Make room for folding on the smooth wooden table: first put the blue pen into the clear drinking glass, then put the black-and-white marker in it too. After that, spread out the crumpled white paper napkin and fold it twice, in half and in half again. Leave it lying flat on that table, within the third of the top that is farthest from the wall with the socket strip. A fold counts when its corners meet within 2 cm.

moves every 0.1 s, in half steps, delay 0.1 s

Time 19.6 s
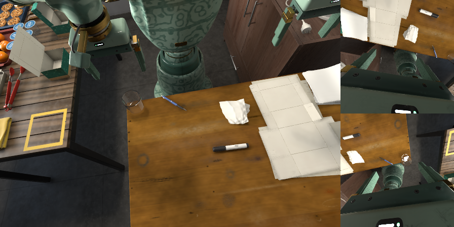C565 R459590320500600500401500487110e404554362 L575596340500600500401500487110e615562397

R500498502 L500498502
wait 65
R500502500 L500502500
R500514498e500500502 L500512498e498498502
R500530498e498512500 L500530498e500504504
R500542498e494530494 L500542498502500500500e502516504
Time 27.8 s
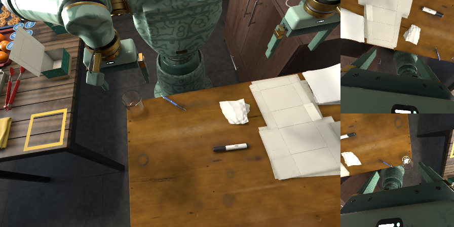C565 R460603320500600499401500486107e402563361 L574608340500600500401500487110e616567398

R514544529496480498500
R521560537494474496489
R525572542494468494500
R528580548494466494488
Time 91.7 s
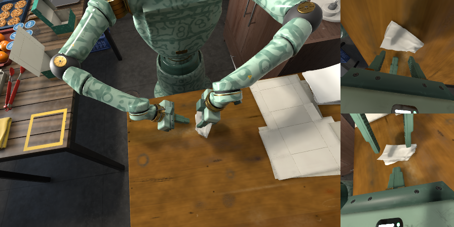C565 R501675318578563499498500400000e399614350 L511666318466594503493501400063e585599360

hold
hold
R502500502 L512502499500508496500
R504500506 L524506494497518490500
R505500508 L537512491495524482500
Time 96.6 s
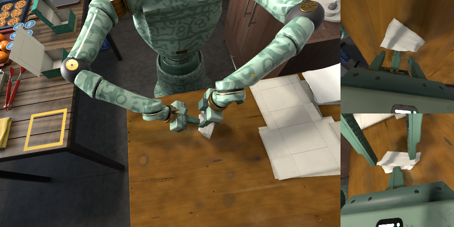C565 R512676317578563499498500400000e409615346 L512665318466594503492500400063e586599361

R500498500 L502508502
L502518502
R502496500 L500524502
R504494500 L498524504
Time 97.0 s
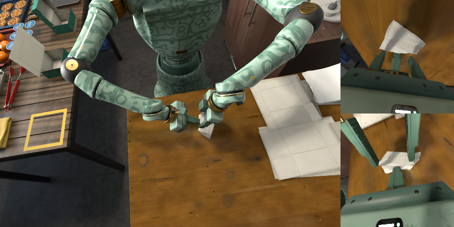C565 R512676317578563499498500400000e409615346 L513668318466594503492501400063e587600361

R502494500 L498520504
R502494502 L498518502
L498516500
L500516500
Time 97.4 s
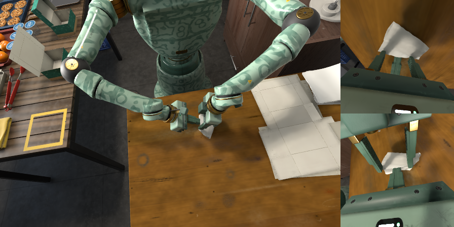C565 R513675317578563499498500400000e409614345 L512673319466594503492501400063e586603361

L500518502
L498518502
L498514502
L500508500
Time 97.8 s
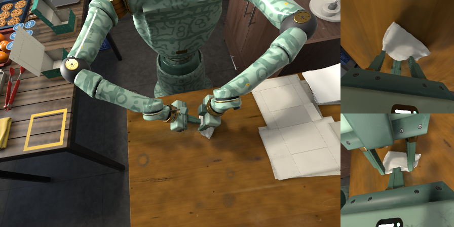C565 R513675317578563499498500400000e409614345 L512677319466594503492501400063e586605361

L500504500
hold
L500500502
hold
L500500502500500500504
L500494500
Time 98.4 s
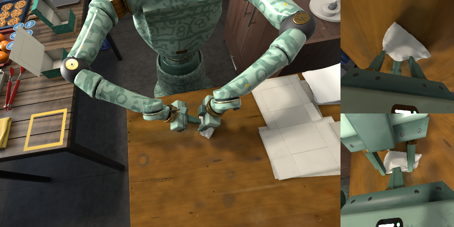C565 R513675317578563499498500400000e409614345 L512677319466594503492500400063e586606361

L502488500
L504478500
L504470500500500500503
L504468500
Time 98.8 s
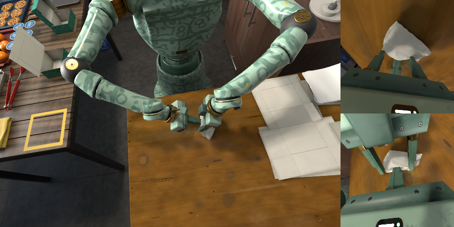C565 R513675317578563499498500400000e409614345 L513675318466594503492500400067e586605361

L504472500
L502476498
L502484500
L502492502
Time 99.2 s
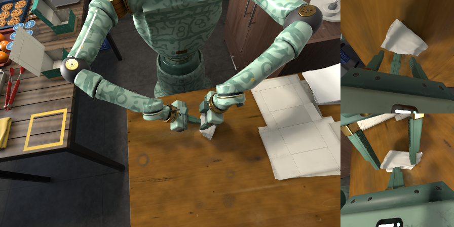C565 R513675317578563499498500400000e409614345 L513669318466594503492500400070e587601361

L500496502
hold
hold
R494496500 L500500500500500500503
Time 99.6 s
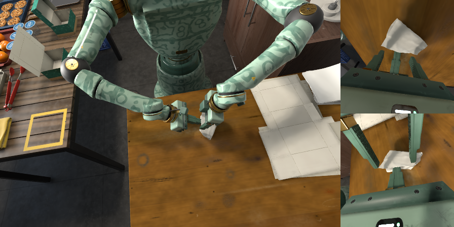C565 R513675317578563499498500400000e409614345 L514668318466594503492500400070e587601361

R484494501 L500500500500498500506
R472484502 L502502500
R460474499 L502504498500496500504
R446458496 L502506498500494500500
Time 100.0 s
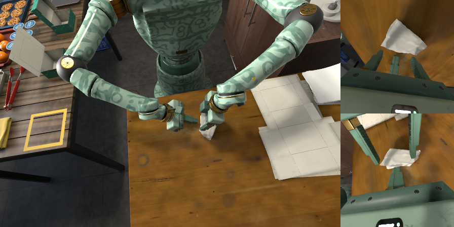C565 R508673317578563499498500400000e406613347 L514669318466594503493501400080e587601361

R437444493 L502506498500494500505
R435432491e446466530 L504504498498496500500
R437428489e452464530 L504504498498496500505
R441434488e458474529 L502504500500494500500
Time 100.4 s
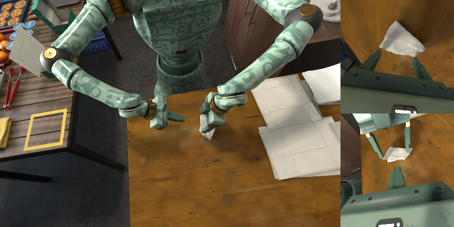C565 R493658315578563498498500400000e392606354 L515670317466594501498500400090e588601361

R449446492e468480524 L502504500500494500500
R466458495 L502504500
R480474497 L502502500
R490488499
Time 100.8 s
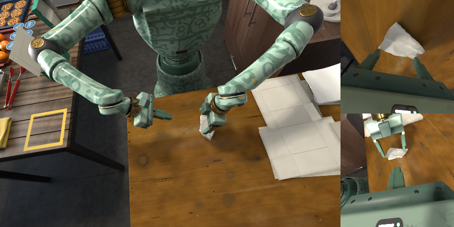C565 R485650313578563498498500400000e387603358 L515671317466594500501500400090e588602362

hold
hold
hold
L500506500
L500522500
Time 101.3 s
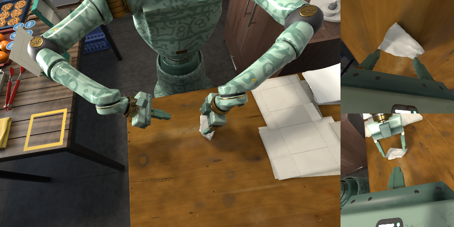C565 R484649313578563499498500400000e386603358 L515672316466594500501500400090e588602362

L500530502
L500530502
L500528502
L500528502
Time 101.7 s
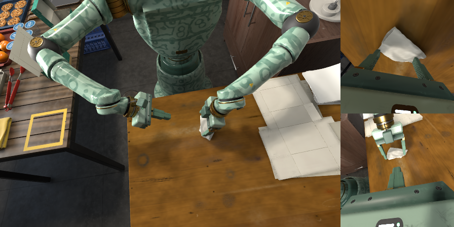C565 R484649313578563499498500400000e386603358 L515678316465594500500500400089e587605361

L502528502
L502522502
L500518502
L500516502
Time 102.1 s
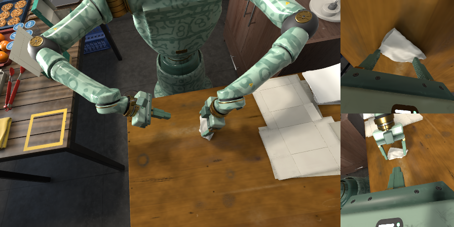C565 R484649313578563499498500400000e386603358 L515678316465594499501499400089e587606361

L500514502502500498500
L500512502
L500512502502500500490
L500512502502500500490
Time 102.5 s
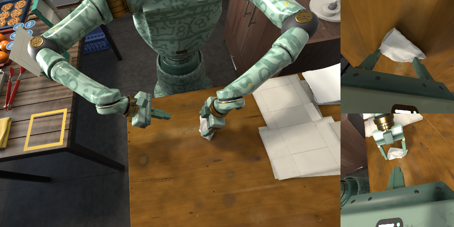C565 R484649313578563499498500400000e386603358 L515678316466594499501499400089e587606361

L502510504502500498494
hold
L500512504502500500493
hold
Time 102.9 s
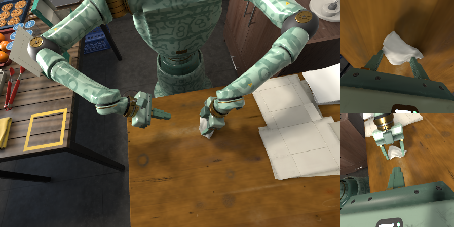C565 R484649313578563499498500400000e386603358 L515678316466594499501499400073e587606361

L500512502502500500490
L500512502502500500490
L502512504502500498492
hold
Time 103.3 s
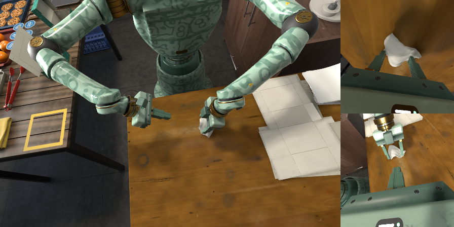C565 R484649313578563499498500400000e386603358 L515678316465594499501499400056e587606361

hold
L500512504502500500500
L500512504502500500490
L502512504502500500490
L502512504502500500492
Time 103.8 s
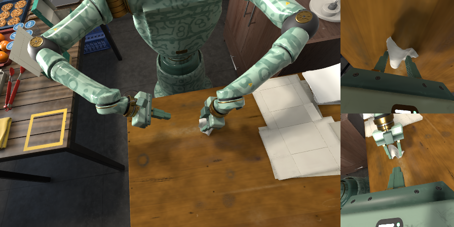C565 R484649313578563499498500400000e386603358 L515678316465594498501499400046e587606361

hold
hold
hold
L500512504502500498490
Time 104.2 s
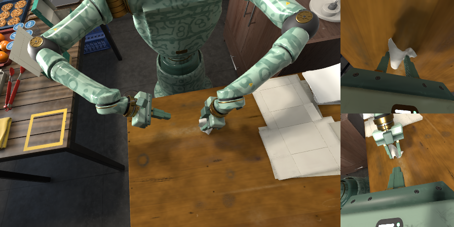C565 R484649313578563499498500400000e386603358 L515678316465594498501499400038e588606361

L500512504502500498490
L500512504502500498492
hold
hold
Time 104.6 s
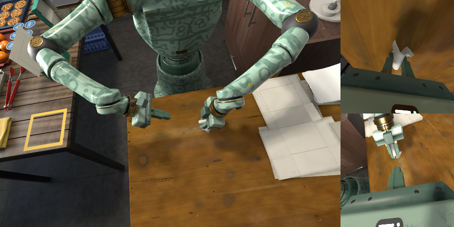C565 R484649313578563499498500400000e386603358 L515678316466594498501499400021e587606361

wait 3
L502504504502500500504
L502496504502500500524
L500486500502502502500
L498474500502504506529
